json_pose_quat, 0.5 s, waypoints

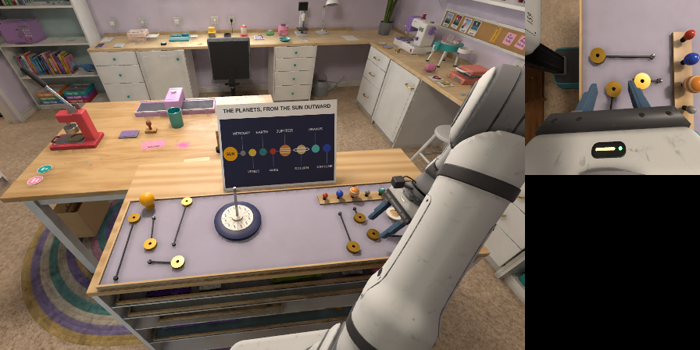R 402 -246 62, -3 50 -87, 100 6 0, 56. Base. Camera 6 140 658, 73 -8 -67, -11 -99 0
{"arm": {"position": [0.402, -0.246, 0.062], "rotation": [0.188, -0.663, -0.703, -0.178], "gripper": 0.056}, "base": [0.000, 0.000, 0.000]}

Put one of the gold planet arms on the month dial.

{"arm": {"position": [0.402, -0.243, 0.025], "gripper": 0.050}}
